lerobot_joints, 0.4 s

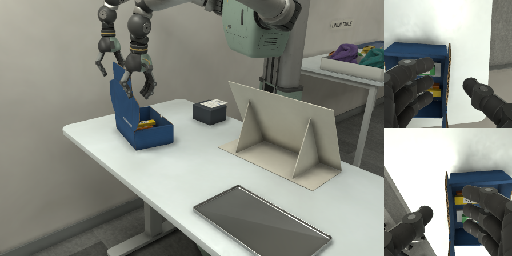R joints 110 21 -120 75 -67 27 -43, 640 -150 995, 2 11 -99, -99 -14 -4, 34, tips 0 -27 145, 23 25 146, 0 25 147, -23 25 147. L joints 114 31 -120 92 -65 20 -21, 593 177 994, 5 -10 -99, 99 14 3, 34, tips 0 27 145, 23 -25 147, 0 -25 146, -23 -25 147. Torso joints 745. Base. Camera 822 1363 1361, -32 -87 -38, -94 34 2
{"right_j1.pos": 110.5, "right_j2.pos": 21.5, "right_j3.pos": -120.2, "right_j4.pos": 75.3, "right_j5.pos": -66.6, "right_j6.pos": 26.5, "right_j7.pos": -43.1, "right_grip.pos": 27, "right_thumb_x.pos": 0.0, "right_thumb_y.pos": -26.7, "right_thumb_z.pos": 144.6, "right_index_x.pos": 23.0, "right_index_y.pos": 24.8, "right_index_z.pos": 146.4, "right_middle_x.pos": 0.0, "right_middle_y.pos": 25.2, "right_middle_z.pos": 146.7, "right_ring_x.pos": -23.0, "right_ring_y.pos": 25.2, "right_ring_z.pos": 146.7, "left_j1.pos": 114.0, "left_j2.pos": 31.0, "left_j3.pos": -120.3, "left_j4.pos": 92.1, "left_j5.pos": -65.1, "left_j6.pos": 20.1, "left_j7.pos": -21.0, "left_grip.pos": 27, "left_thumb_x.pos": 0.0, "left_thumb_y.pos": 26.7, "left_thumb_z.pos": 145.2, "left_index_x.pos": 23.0, "left_index_y.pos": -24.9, "left_index_z.pos": 146.5, "left_middle_x.pos": 0.0, "left_middle_y.pos": -24.8, "left_middle_z.pos": 146.4, "left_ring_x.pos": -23.0, "left_ring_y.pos": -24.9, "left_ring_z.pos": 147.0, "t1.pos": 745.2, "forward.pos": 0.0, "left.pos": 0.0, "turn_left.pos": 0.0}

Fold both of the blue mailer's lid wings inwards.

{"right_j1.pos": 107.8, "right_j2.pos": 20.3, "right_j3.pos": -120.7, "right_j4.pos": 74.1, "right_j5.pos": -65.2, "right_j6.pos": 25.6, "right_j7.pos": -43.3, "right_grip.pos": 27, "right_thumb_x.pos": 0.0, "right_thumb_y.pos": -26.9, "right_thumb_z.pos": 144.4, "right_index_x.pos": 23.0, "right_index_y.pos": 24.4, "right_index_z.pos": 145.8, "right_middle_x.pos": 0.0, "right_middle_y.pos": 25.0, "right_middle_z.pos": 145.9, "right_ring_x.pos": -23.0, "right_ring_y.pos": 25.1, "right_ring_z.pos": 146.8, "left_j1.pos": 111.1, "left_j2.pos": 30.5, "left_j3.pos": -120.6, "left_j4.pos": 91.4, "left_j5.pos": -63.5, "left_j6.pos": 18.0, "left_j7.pos": -20.4, "left_grip.pos": 27, "left_thumb_x.pos": 0.0, "left_thumb_y.pos": 26.6, "left_thumb_z.pos": 145.2, "left_index_x.pos": 23.0, "left_index_y.pos": -25.1, "left_index_z.pos": 147.1, "left_middle_x.pos": 0.0, "left_middle_y.pos": -25.0, "left_middle_z.pos": 147.1, "left_ring_x.pos": -23.0, "left_ring_y.pos": -24.7, "left_ring_z.pos": 147.0, "t1.pos": 745.3, "forward.pos": 0.0, "left.pos": -0.1, "turn_left.pos": 0.0}
